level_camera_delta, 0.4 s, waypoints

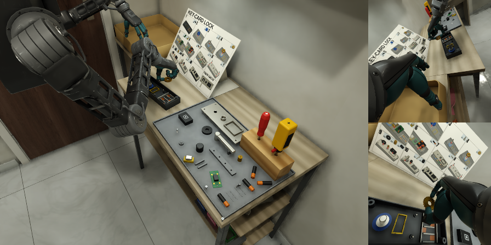R -80 707 987, 0 100 -1, 91 0 42, 18, tips 17 23 107, 18 69 108, 6 45 63, -10 42 56. L -263 630 1256, 1 100 -1, -84 1 55, 96, tips 15 12 123, 21 -106 124, 4 -106 125, -13 -107 122. Base. Camera 783, 0 71 71, 100 1 0

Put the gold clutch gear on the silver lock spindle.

R418505533500473500485t501515494i502485493m500500500r500499500 L500500500 B500500500
